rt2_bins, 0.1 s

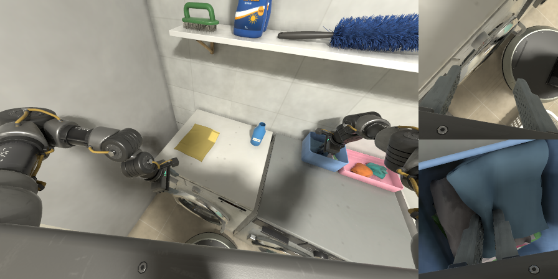R 648 -584 362, 25 -9 -96, 90 -34 27, 14. L 357 174 425, 14 -35 -92, -98 -20 -7, 64. Base. Head 5 50. Camera 127 7 1006, 64 6 -77, 9 -100 0

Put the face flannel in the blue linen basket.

0 128 128 131 128 128 128 227 128 128 128 128 128 128 106 128 128 128 128 128
